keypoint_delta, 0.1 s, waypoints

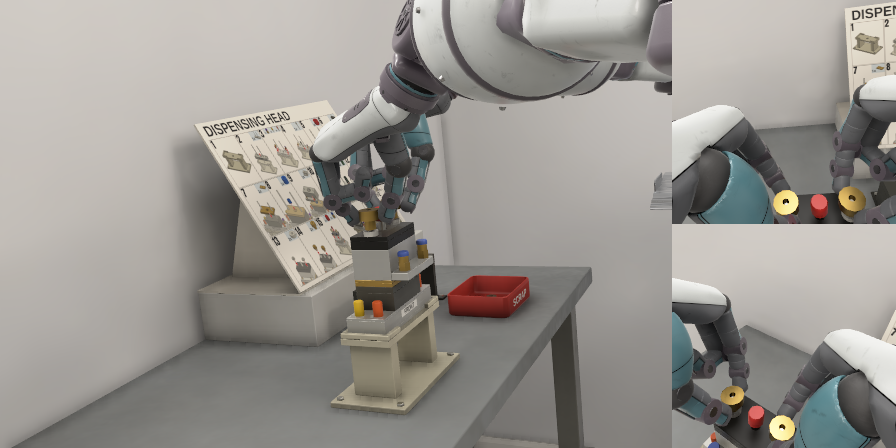R 50 172 1053, -8 92 -39, -98 1 21, 9, tips 21 37 153, 24 78 154, 9 54 87. L 20 171 985, 8 92 39, 98 0 -20, 7, tips 22 -39 152, 23 -79 155, 9 -54 87. Camera 404, -2 18 98, 99 11 0

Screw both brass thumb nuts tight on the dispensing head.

R509500497472500504491500508t501507498i501493499m500500497 L492500501508499496525499500t501495499i501508498m500500497
